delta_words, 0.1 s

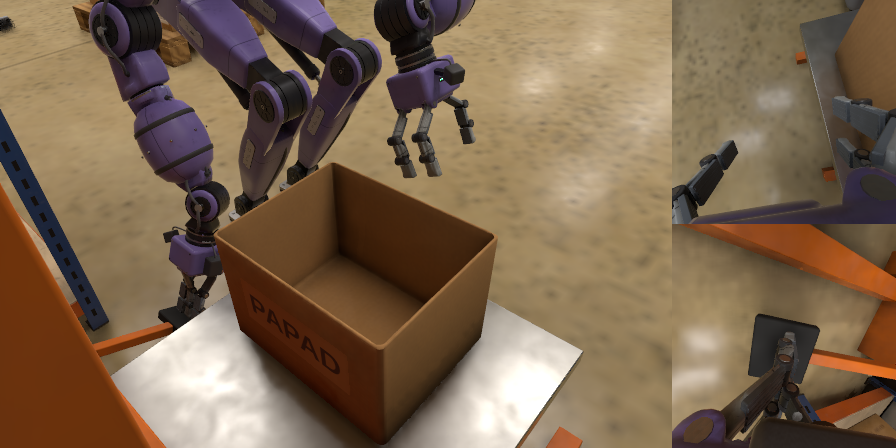R -360 792 728, -30 90 -31, -62 -43 -65, 0. L 161 476 760, 30 91 -30, -69 0 -72, 128. Camera 873, -4 62 78, 100 7 0

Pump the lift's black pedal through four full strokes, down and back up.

R down 9 tipaway 0 L near 1 tipaway 0
